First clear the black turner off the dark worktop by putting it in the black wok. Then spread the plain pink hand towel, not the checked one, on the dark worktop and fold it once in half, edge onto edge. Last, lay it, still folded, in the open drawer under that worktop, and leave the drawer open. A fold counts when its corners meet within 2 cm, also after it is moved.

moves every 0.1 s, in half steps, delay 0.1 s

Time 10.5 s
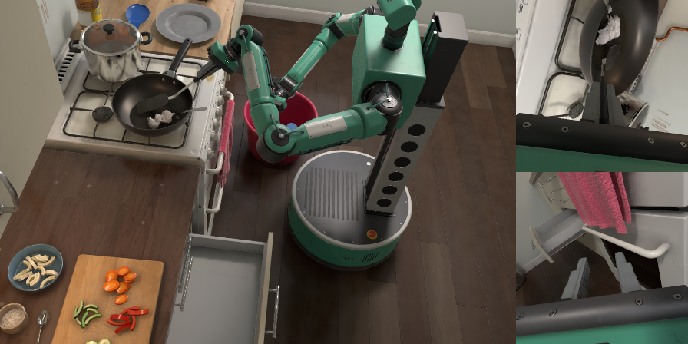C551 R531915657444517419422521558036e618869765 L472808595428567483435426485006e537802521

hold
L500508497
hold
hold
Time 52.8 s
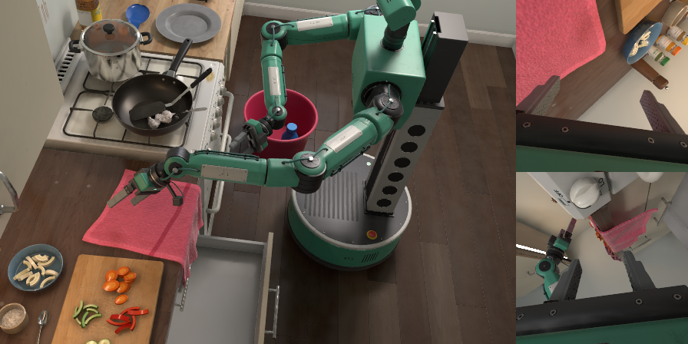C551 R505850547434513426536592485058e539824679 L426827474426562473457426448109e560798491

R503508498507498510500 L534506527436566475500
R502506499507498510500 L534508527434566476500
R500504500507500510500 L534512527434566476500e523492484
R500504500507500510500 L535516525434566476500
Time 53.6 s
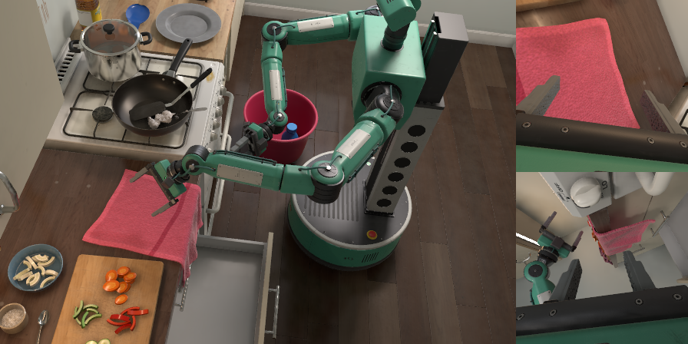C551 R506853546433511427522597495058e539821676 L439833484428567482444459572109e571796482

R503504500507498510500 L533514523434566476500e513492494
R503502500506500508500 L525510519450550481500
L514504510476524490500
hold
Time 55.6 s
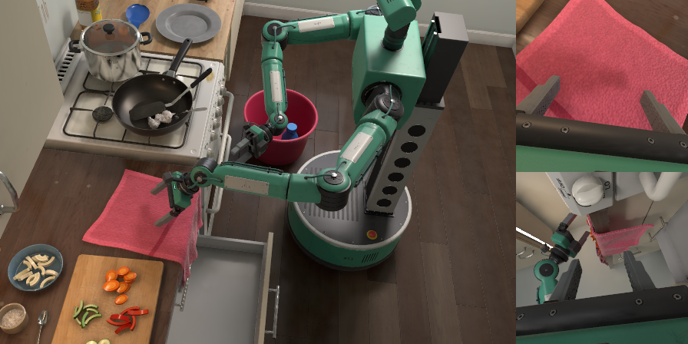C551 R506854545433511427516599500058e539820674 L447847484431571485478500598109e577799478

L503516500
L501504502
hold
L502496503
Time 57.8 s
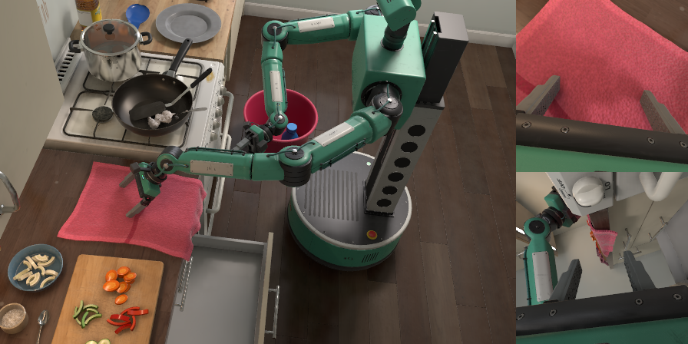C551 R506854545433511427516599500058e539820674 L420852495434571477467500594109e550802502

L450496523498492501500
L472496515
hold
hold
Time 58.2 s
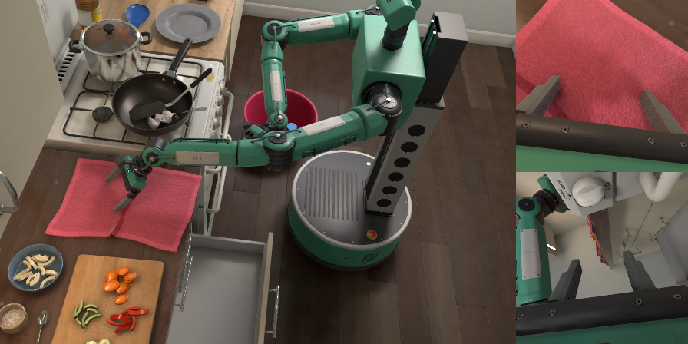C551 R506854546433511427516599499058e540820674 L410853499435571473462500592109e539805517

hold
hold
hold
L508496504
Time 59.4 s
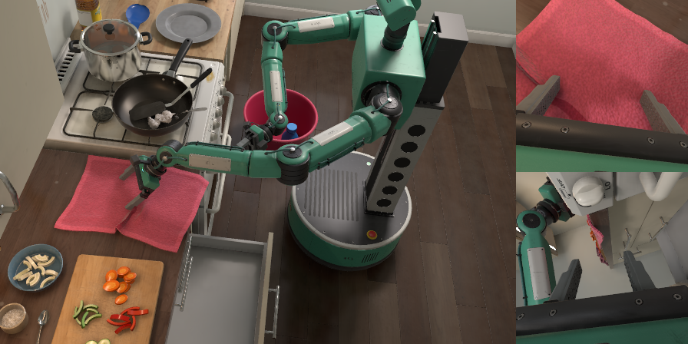C551 R506854545433511427516599499058e540820674 L420852502432570478469500595109e550802502

hold
hold
hold
L506492501500500500460
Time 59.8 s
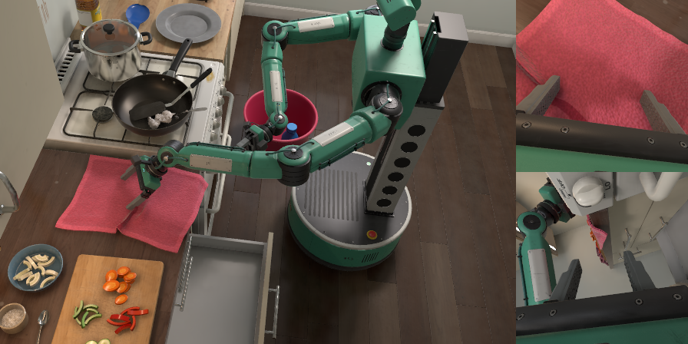C551 R506854545433511427516599499058e540820674 L421852502432570478470500595109e550802501

L517464496500500500490
L530438486500500500490
L548446461500500500460
L562478439500500500460
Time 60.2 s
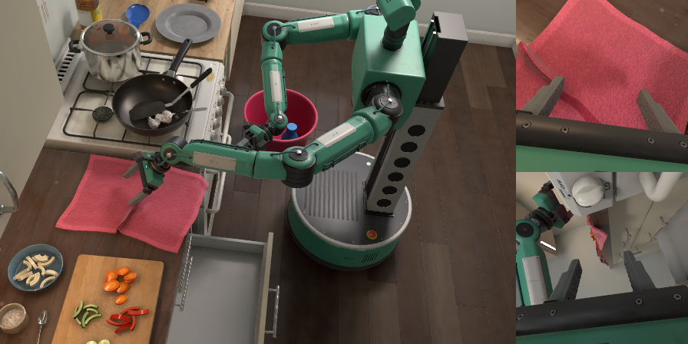C551 R506854545433510427516599499058e539820674 L425845499432570478470500595099e553800497

L569500424502500499460
L569502424502500499460
L571500423500500500460e563500451
L570498426500500500475e564504455
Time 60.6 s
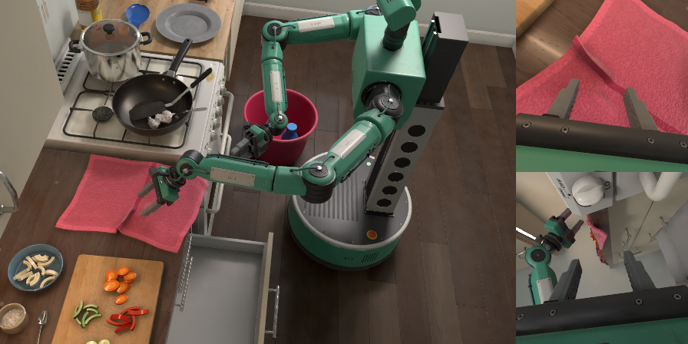C551 R506854545433511427516599500058e540820674 L439844484433571479469500595050e567800485

L570500426e564506459
L571502423e564514462
L569500424e565512467
L569504427
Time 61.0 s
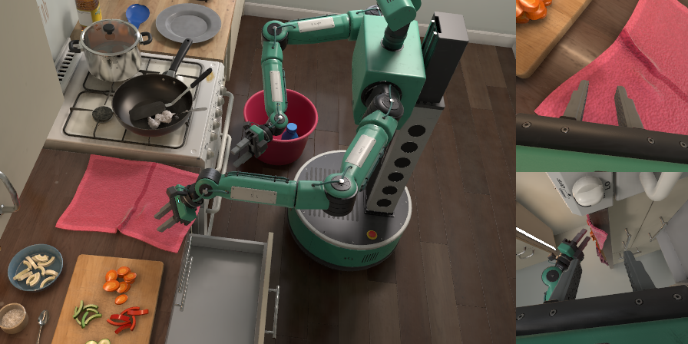C551 R506854545433511427516599499058e539820674 L453845467432571479469500595036e582801475

L552510446500502500500
L533522467
L515530487
L505534497
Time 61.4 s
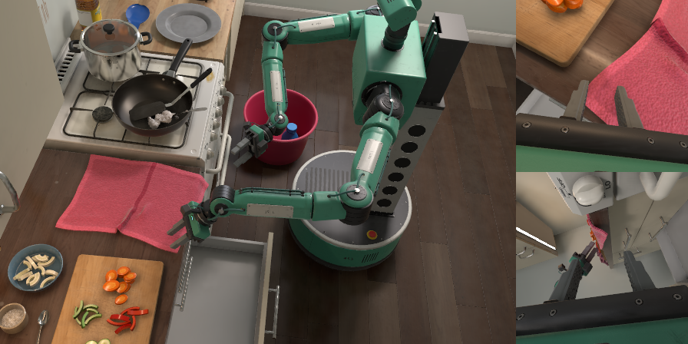C551 R506854545433511427516599500058e539820674 L463848457432571479470499596036e593803470

L502522503
hold
hold
hold
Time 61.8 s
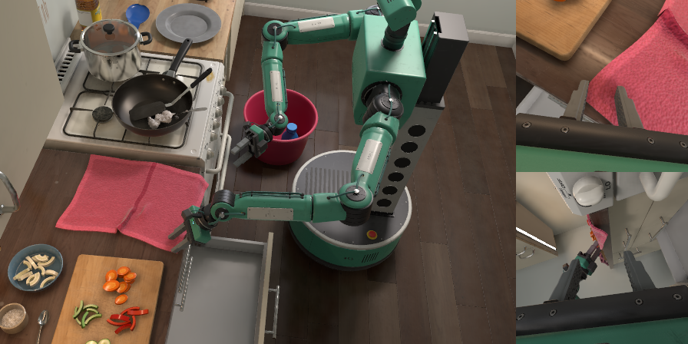C551 R506854545433510427516599499058e539820674 L463852457432571479470499595036e593804470

L501500502
hold
L501500502499500498490
L501500502499500498490
L501500502500500500490
L503500500500500500495
hold
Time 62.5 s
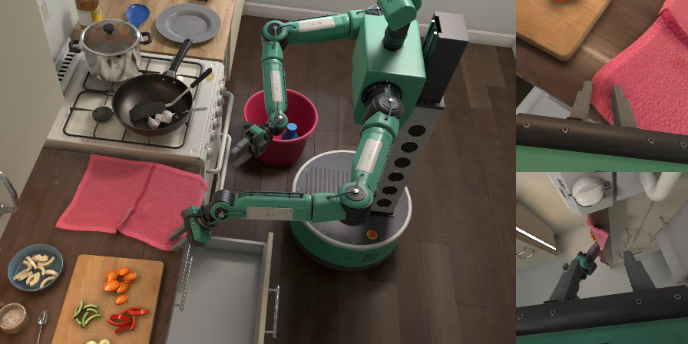C551 R506854546433510427516599499058e539820674 L463852457432571479470500595026e593804470

hold
L501502502500500500490
hold
L503500500499500498497
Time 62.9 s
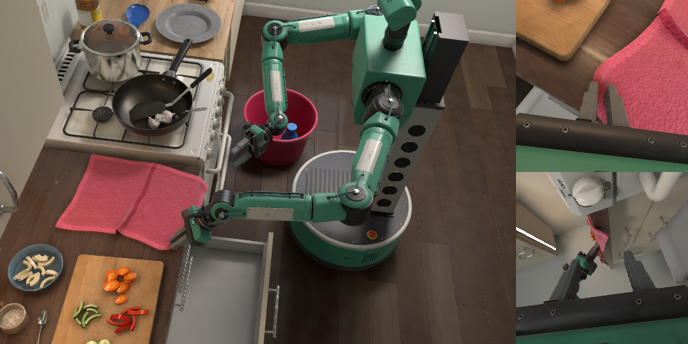C551 R506854546433510427516599499058e539820674 L463852457432570479470499596011e593804470

hold
L501502502499500498495
hold
hold
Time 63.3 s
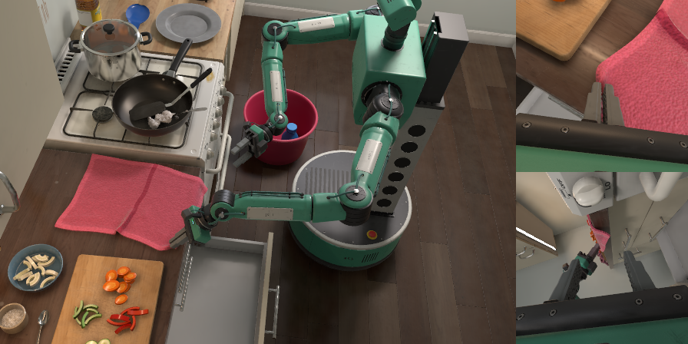C551 R506854545433510427516599499058e539820674 L463852457432571479470500596004e593804470

hold
L521492502
L542486504502498499500
L557484504
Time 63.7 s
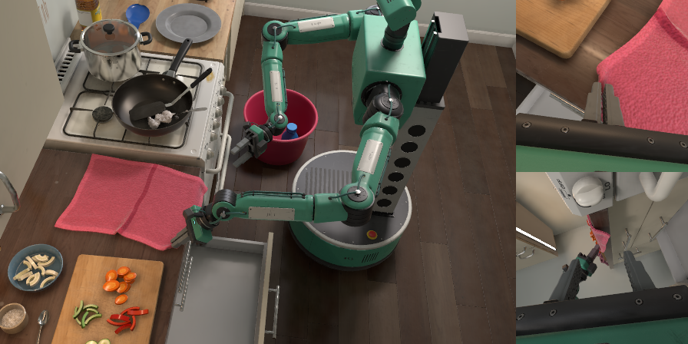C551 R506854545433511427516599499058e540820674 L465852457433571479470500595004e594805470

L564486504500500500500
L570492502
L573494500
L573494500
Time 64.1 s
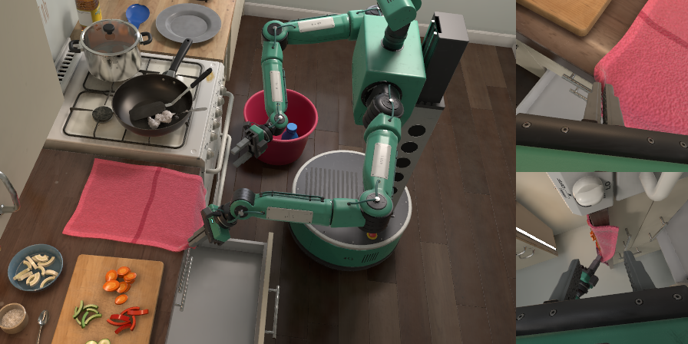C551 R506854545433510427516599499058e539820674 L479850457433571479470500595004e607806466

L573496500
L573496500
L568494499
L544496500
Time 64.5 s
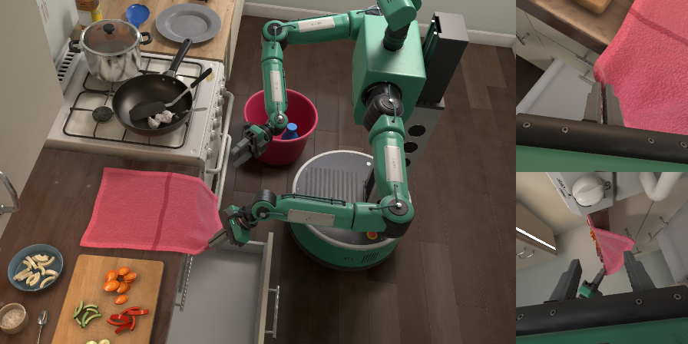C551 R506854545433510427516599499058e539820674 L494849457433571479470500595004e622808464

hold
L501498502
hold
hold
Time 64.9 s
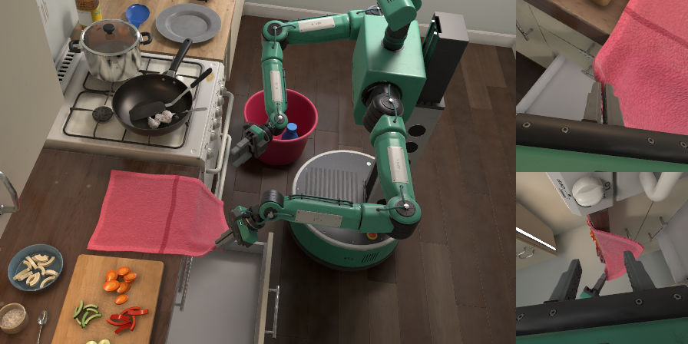C551 R506854545433511427516599499058e539820674 L497849457433571479470500595004e627809464

hold
hold
hold
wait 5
L478456501500498503500
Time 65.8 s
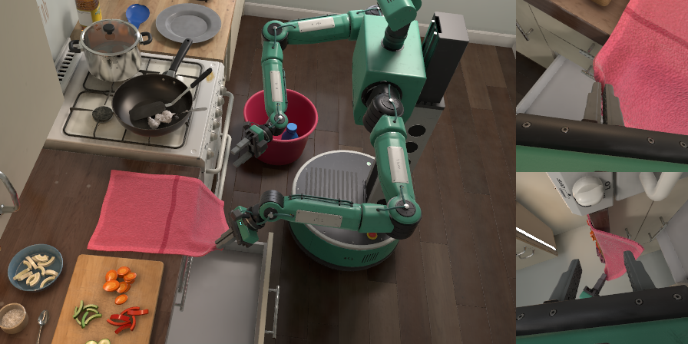C551 R506854545433511427516599500058e539820674 L497849457433571479470500595004e627809464

L456416500499496506500
L442398502497496507500
L440404501497496507500
L431416500496496508500
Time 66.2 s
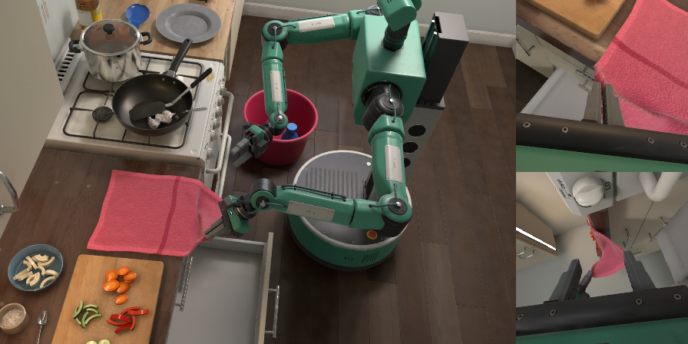C551 R506854545433511427516599499058e539820674 L488833456431568477468500595004e620807464

L420428498496494508500
Re500502497 L408442499496492508500e407470521
L401454502495492511500
L402464500495492511500
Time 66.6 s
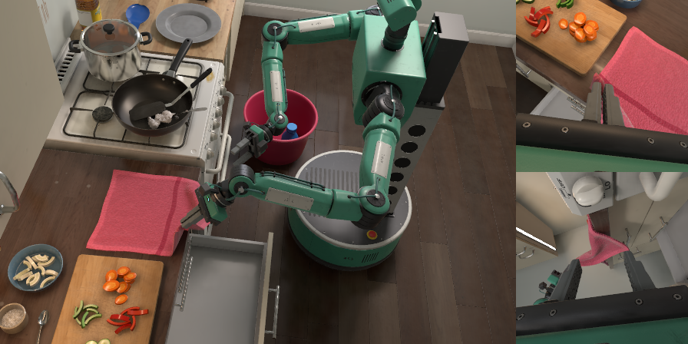C551 R506854545433511427516599500058e539820674 L470820455429564473464500593004e603803467

L407482500495492511500
L411502499495492511500
L417524500494492509500
L421538499494490509500e422498543
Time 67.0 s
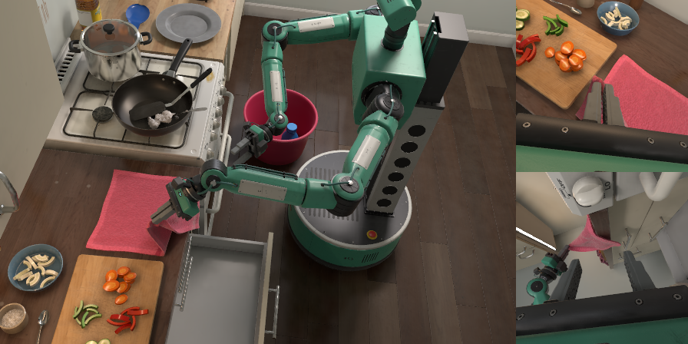C551 R506854545433511427516599500058e539820674 L449818455426559467459500591004e585799474

L427544500496492508500
L433542498496492508500
L438542499496492508500
L444540500494494509500
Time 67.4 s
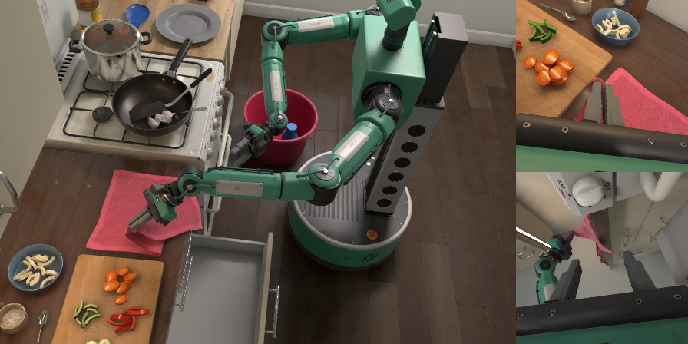C551 R506854545433511427516599499058e539820674 L434828455425554462454500589004e570800483

L448540500494494509500
L454540501496494508500
L457536501497496507500
L460534502496496505500
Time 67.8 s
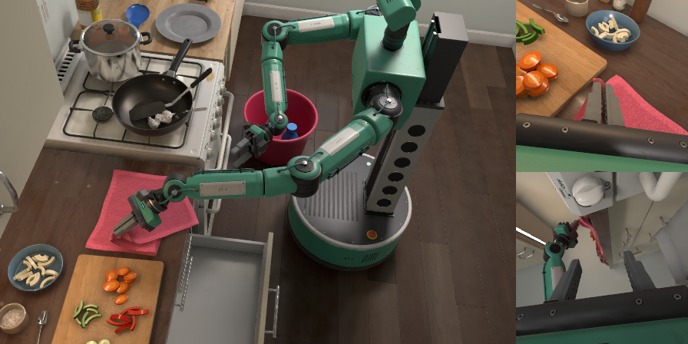C551 R506854545433511427516599500058e539820674 L423836455424549458451500587004e558804493

L465530503495496506500
L481516504
L497504502
hold
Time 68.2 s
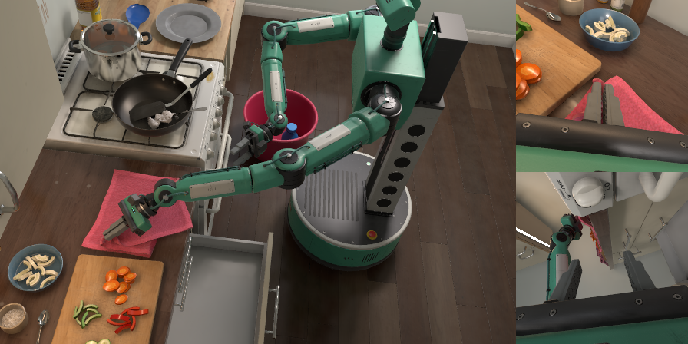C551 R505854546433511427516599499058e539820674 L415843454423546455450500586004e548809503

hold
L505496504
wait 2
L503498505
L503500505501500502532
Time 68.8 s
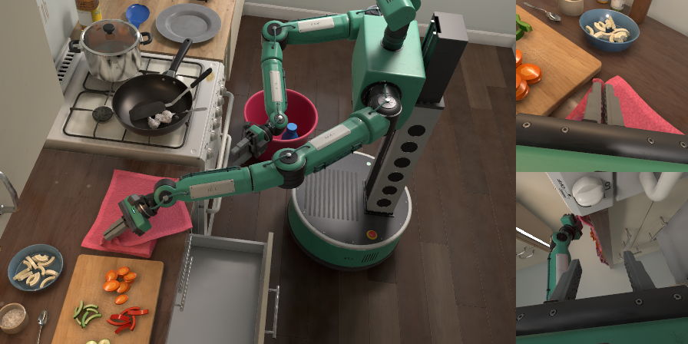C551 R506854545433511427516599499058e539820674 L415843454423546455450500586004e548809504

hold
L505498504
hold
L509482509500500497500
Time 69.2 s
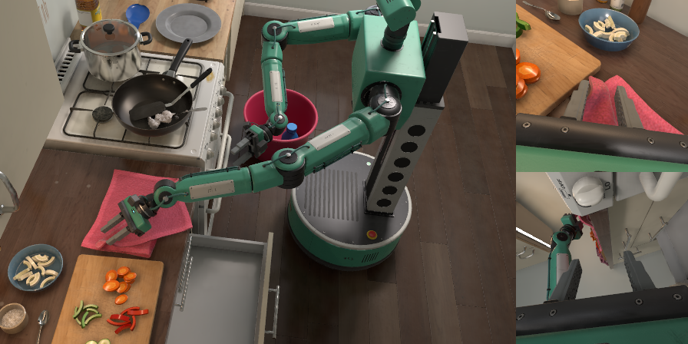C551 R506854545433511427516599500058e539820674 L415843454423545455450499586036e548810504

L515460511503502493500
L525446514505506489500
L537446521506508488500
L555462525506510488500
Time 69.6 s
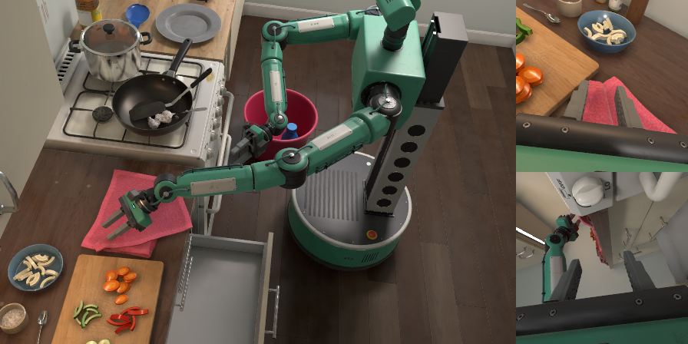C551 R506854545433510427516599499058e539820674 L417837456424550458451500587036e550806501

L575484530505514489500e577480426
L592498533504518488500
L601504536504520488500
L601504539506520488500
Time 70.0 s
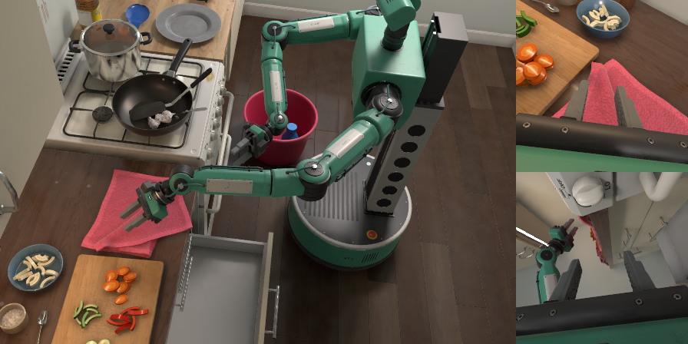C551 R506854545433510427516599500058e539820674 L431833462425557466460501591036e566801486

L601506539506520488500
L603504538504520488500
L603504538504520488500
L603504538504520488500
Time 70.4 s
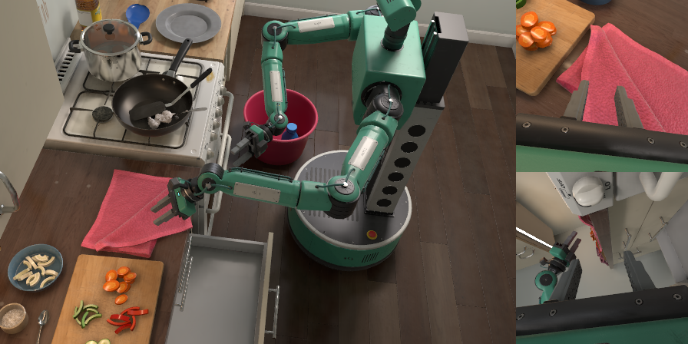C551 R506854545433510427516599499058e539820674 L449834468426563477471501596036e586803473

L601504536505520487500
L580502529505516489500
L542502517
hold
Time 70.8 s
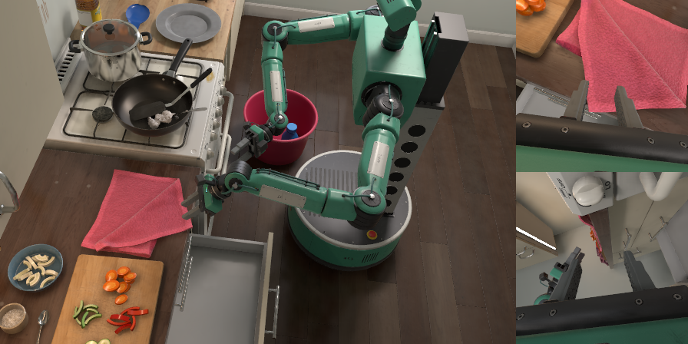C551 R506854545433510427516599499058e539820674 L472835476429570490486500599036e602805467

hold
hold
hold
hold
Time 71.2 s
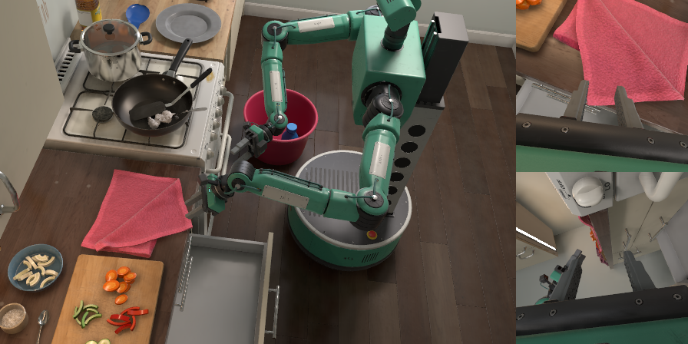C551 R506854545433511427516599499058e539820674 L473835477430571491487500599036e603805467

L503496500
hold
L503496500
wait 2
L489528505500502500500
L479558508
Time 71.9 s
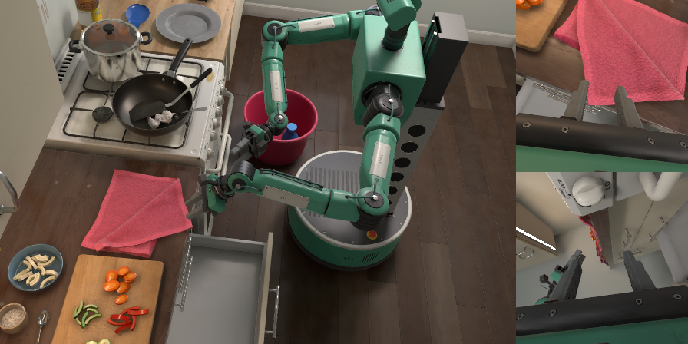C551 R506854545433511427516599499058e539820674 L473835476430571491487500599036e603805467

L481566508e480502507
L492554506498500501500e489500505
L500542503
L501532502
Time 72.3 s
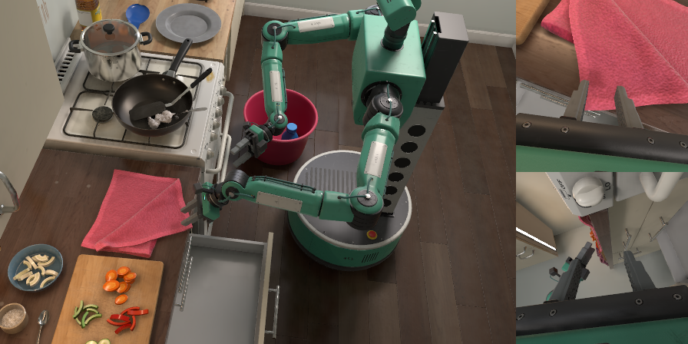C551 R505854545433511427516599500058e539820674 L469847478430571491487500599036e600805468

L503518500
hold
hold
hold
